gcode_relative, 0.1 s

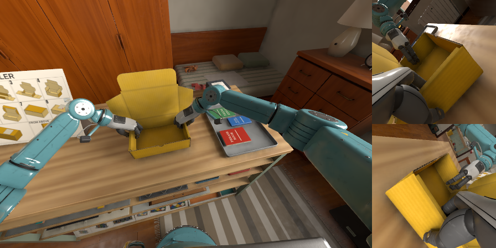R 562 -23 867, 30 5 -95, -18 98 0, 3, tips 15 38 124, 18 56 125, 4 56 126. L 523 203 861, 14 -1 -99, -15 99 -3, 3, tips 14 -37 123, 21 -55 124, 1 -55 122. Base. Head -4 48. Camera 159 -6 1332, 67 -5 -75, -7 -100 0

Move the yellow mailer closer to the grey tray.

T1 G91 G1 X0.0 Y0.0 Z0.0 A0.0 B0.0 C0.0 S0.0
T2 G91 G1 X0.0 Y0.0 Z0.0 A0.0 B0.0 C0.0 S0.5
M100 (base) 13.8 -6.5 -0.1
